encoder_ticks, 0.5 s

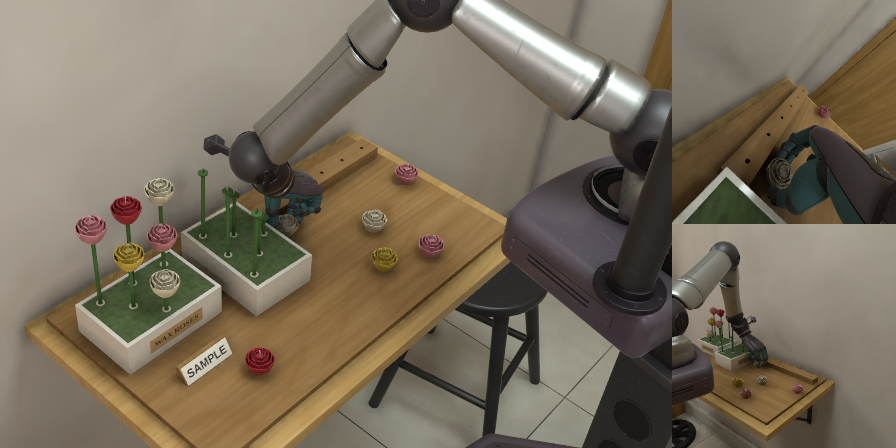R joints -35 69 14 75 -53 66 147, 506 269 818, 0 0 -100, 34 -94 0, 38, tips 15 18 125, 24 72 125, 6 72 126, -10 40 66, -22 39 59. Torso joints 757. Base. Camera -476 985 1848, 58 -49 -65, -59 -80 7
1653,2832,2204,2896,1447,2803,3716,38,15,18,125,24,72,125,6,72,126,-10,40,66,-22,39,59,757,0,0,2048

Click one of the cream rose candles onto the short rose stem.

1657,2820,2211,2905,1445,2809,3716,21,16,35,122,23,64,124,6,64,123,-10,40,61,-20,39,55,758,0,0,2048
